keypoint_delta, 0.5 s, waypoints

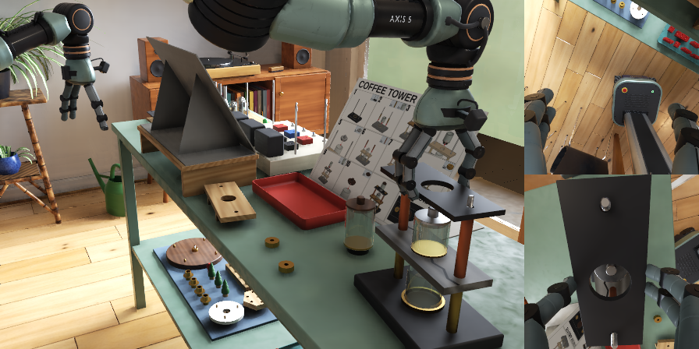R 258 296 736, 0 100 0, -96 0 -28, 75, tips 0 -48 146, 12 44 147, -12 44 147. L -430 332 1255, 0 100 0, 77 0 -63, 126, tips 0 75 145, 12 -74 147, -12 -74 147. Base. Camera 525, 0 36 93, 100 0 0

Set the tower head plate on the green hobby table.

R501492501486499495515500504t500529495i500475496m500476496 L500500500 B499500500
